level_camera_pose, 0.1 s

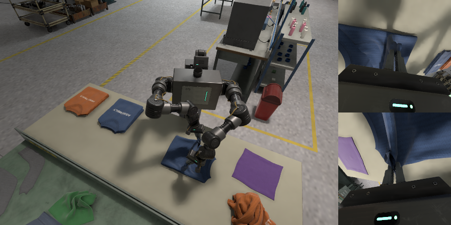R 234 1055 767, 34 93 -16, -84 38 39, 8. L 143 1054 570, -38 91 20, -82 -42 38, 6. Base. Camera 2016, 1 72 70, 100 -2 0
R559764442534593484416538539008 L536764393462591520418458538006 B500500500

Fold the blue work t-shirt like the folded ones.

R559765441533593484416537539008 L537765392462591520418458538006
